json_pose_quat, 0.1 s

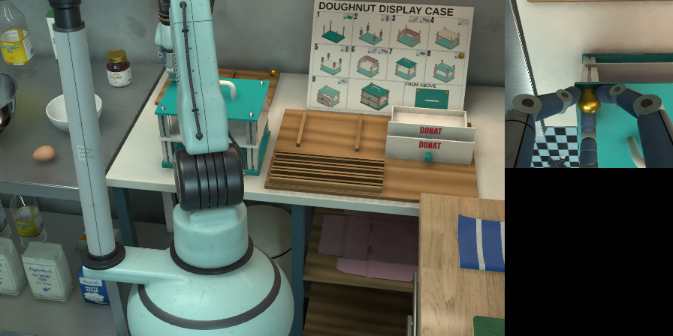R 479 197 182, 1 1 -100, -52 -85 -1, 20, tips 0 -18 146, 16 8 146, -16 9 146. Base. Camera -1022 -283 1088, 77 15 -61, 17 -99 -3
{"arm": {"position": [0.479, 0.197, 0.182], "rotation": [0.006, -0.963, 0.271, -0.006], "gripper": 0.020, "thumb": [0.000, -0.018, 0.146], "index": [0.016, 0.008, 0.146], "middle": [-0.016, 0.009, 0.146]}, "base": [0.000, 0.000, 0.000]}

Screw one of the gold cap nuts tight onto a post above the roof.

{"arm": {"rotation": [0.006, -0.962, 0.272, -0.005], "gripper": 0.005, "thumb": [0.000, -0.012, 0.144], "index": [0.007, 0.006, 0.142], "middle": [-0.010, 0.004, 0.143]}}
